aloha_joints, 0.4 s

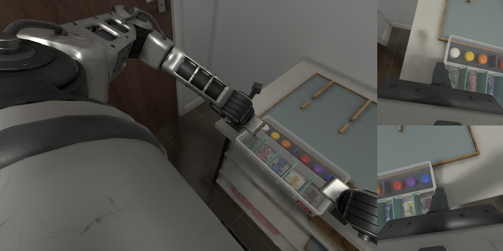R joints 85 22 -126 103 -146 63 113, 477 -95 846, 58 -4 -82, -5 -100 2, 0. L joints 70 50 -106 107 -153 54 83, 488 213 847, 57 -1 -82, -4 -100 -1, 0. Torso joints 471. Base. Head 50 53. Camera 88 57 1336, 39 46 -80, 77 -64 0
[1.216, 0.875, -1.852, 1.870, -2.672, 0.948, 1.443, 0.00, 1.482, 0.377, -2.205, 1.802, -2.554, 1.102, 1.967, 0.00, 0.471, 0.000, 0.000, 0.000, 0.873, 0.921]

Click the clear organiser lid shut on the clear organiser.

[1.277, 0.944, -1.862, 1.918, -2.606, 0.921, 1.386, 0.00, 1.545, 0.447, -2.207, 1.882, -2.534, 1.087, 1.941, 0.00, 0.473, 0.000, 0.000, 0.000, 0.873, 0.920]
